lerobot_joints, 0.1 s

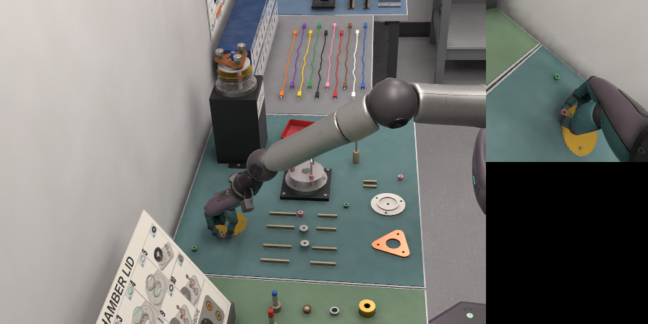R joints -31 73 -33 62 58 20 -26, 744 183 15, 0 0 -100, 99 10 0, 1, tips 15 35 125, 16 57 125, 6 44 67, -10 40 59, -21 40 53. Torso joints 754. Base. Camera 308 1378 1180, 23 -77 -60, -97 -23 -8
{"j1.pos": -31.4, "j2.pos": 72.6, "j3.pos": -32.6, "j4.pos": 62.3, "j5.pos": 57.9, "j6.pos": 19.6, "j7.pos": -26.0, "grip.pos": 1, "thumb_x.pos": 14.8, "thumb_y.pos": 35.1, "thumb_z.pos": 124.5, "index_x.pos": 16.2, "index_y.pos": 57.1, "index_z.pos": 125.5, "middle_x.pos": 6.5, "middle_y.pos": 44.3, "middle_z.pos": 66.6, "ring_x.pos": -9.8, "ring_y.pos": 39.8, "ring_z.pos": 59.1, "little_x.pos": -21.0, "little_y.pos": 39.7, "little_z.pos": 53.2, "t1.pos": 754.4, "forward.pos": 0.0, "left.pos": 0.0, "turn_left.pos": 0.0}

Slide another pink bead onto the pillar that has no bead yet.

{"j1.pos": -31.6, "j2.pos": 71.8, "j3.pos": -32.9, "j4.pos": 62.8, "j5.pos": 57.6, "j6.pos": 20.0, "j7.pos": -25.9, "grip.pos": 1, "thumb_x.pos": 15.9, "thumb_y.pos": 46.4, "thumb_z.pos": 121.0, "index_x.pos": 17.8, "index_y.pos": 47.0, "index_z.pos": 121.8, "middle_x.pos": 6.5, "middle_y.pos": 44.3, "middle_z.pos": 64.0, "ring_x.pos": -9.8, "ring_y.pos": 40.9, "ring_z.pos": 57.0, "little_x.pos": -20.6, "little_y.pos": 39.8, "little_z.pos": 52.4, "t1.pos": 754.4, "forward.pos": -0.1, "left.pos": 0.0, "turn_left.pos": 0.0}
